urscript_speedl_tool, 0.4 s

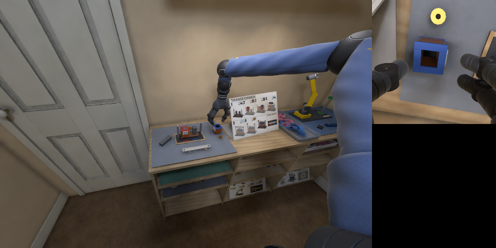R 226 509 731, 0 100 0, -93 0 -36, 67, tips 0 -46 177, 15 44 178, -15 44 178. Camera 630, 0 59 81, 100 0 0

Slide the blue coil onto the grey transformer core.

speedl(in_tool([0.001, -0.016, 0.035, -0.01, -0.01, 0.15]), a=5)
rq_move(143)
set_thumb([0.000, 0.000, 0.000])
set_index([0.000, 0.000, 0.000])
set_middle([0.000, 0.000, 0.000])
